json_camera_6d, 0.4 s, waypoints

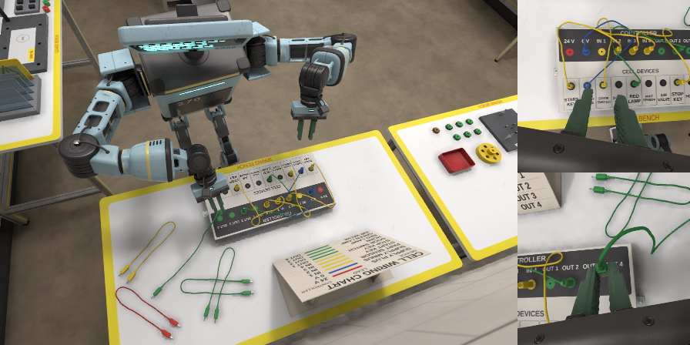R -135 127 932, 23 82 53, -90 39 -21, 12. L 162 -128 955, -3 80 60, -100 3 -9, 28. Base. Camera 1056, 7 -46 -88
{"right": {"position": [-0.135, 0.127, 0.932], "rotation": [0.381, 0.429, -0.819, -0.896, 0.388, -0.214], "gripper": 0.012}, "left": {"position": [0.162, -0.128, 0.955], "rotation": [0.091, 0.602, -0.793, -0.995, 0.028, -0.092], "gripper": 0.028}, "base": [0.000, 0.000, 0.000]}

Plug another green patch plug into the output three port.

{"right": {"position": [-0.117, 0.117, 0.954], "rotation": [0.538, 0.262, -0.801, -0.764, 0.552, -0.332], "gripper": 0.000}, "left": {"position": [0.162, -0.128, 0.955], "rotation": [0.091, 0.603, -0.793, -0.995, 0.028, -0.092], "gripper": 0.028}, "base": [0.000, 0.000, 0.000]}
